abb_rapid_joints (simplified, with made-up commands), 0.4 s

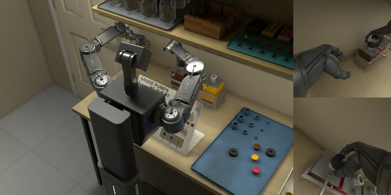R joints 100 -6 -100 59 68 -72 72, 625 108 199, 1 -2 -100, 100 -2 1, 53, tips 12 6 104, 20 72 105, 5 72 105, -8 33 52, -18 34 47. L joints 99 66 -97 67 139 -63 -11, 580 359 243, -16 -62 -76, -97 26 0, 49, tips 13 -8 104, 20 -70 106, 5 -70 106, -8 -34 55, -18 -33 50. Torso joints 733. Base. Camera -767 -805 1391, 56 50 -66, 62 -78 -6
T_ROB_R: MoveAbsJ [100.3,-6.1,-100.4,59.3,68.2,-72.4,72.1], v10, fine, tool0;
T_ROB_R: g_MoveTo 53.3;
T_ROB_R: Set_thumb [12.4,6.1,104.3];
T_ROB_R: Set_index [20.4,71.9,105.1];
T_ROB_R: Set_middle [5.3,72.2,104.9];
T_ROB_R: Set_ring [-8.5,33.5,52.1];
T_ROB_R: Set_little [-18.2,33.8,47.3];
T_ROB_L: MoveAbsJ [98.6,65.6,-97.5,67.2,138.9,-63.1,-10.5], v10, fine, tool0;
T_ROB_L: g_MoveTo 49.0;
T_ROB_L: Set_thumb [12.6,-8.4,104.5];
T_ROB_L: Set_index [20.3,-69.7,105.7];
T_ROB_L: Set_middle [5.3,-70.2,105.5];
T_ROB_L: Set_ring [-8.2,-33.9,55.5];
T_ROB_L: Set_little [-17.8,-32.6,49.9];
Set_torso [733.4];
Set_base [0.0,0.0,0.0];

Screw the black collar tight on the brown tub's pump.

T_ROB_R: MoveAbsJ [97.5,-0.4,-95.6,63.3,69.6,-64.4,54.6], v60, fine, tool0;
T_ROB_R: g_MoveTo 54.1;
T_ROB_R: Set_thumb [12.6,6.2,104.4];
T_ROB_R: Set_index [20.3,72.1,105.1];
T_ROB_R: Set_middle [5.3,72.5,104.9];
T_ROB_R: Set_ring [-8.5,34.0,54.5];
T_ROB_R: Set_little [-18.3,33.9,48.8];
T_ROB_L: MoveAbsJ [98.4,65.6,-97.5,67.3,139.0,-62.8,-10.7], v10, fine, tool0;
T_ROB_L: g_MoveTo 48.8;
T_ROB_L: Set_thumb [12.9,-7.7,104.5];
T_ROB_L: Set_index [20.3,-69.5,105.7];
T_ROB_L: Set_middle [5.2,-70.3,105.5];
T_ROB_L: Set_little [-17.5,-32.5,49.8];
Set_torso [735.5];
Set_base [-0.1,0.0,0.0];
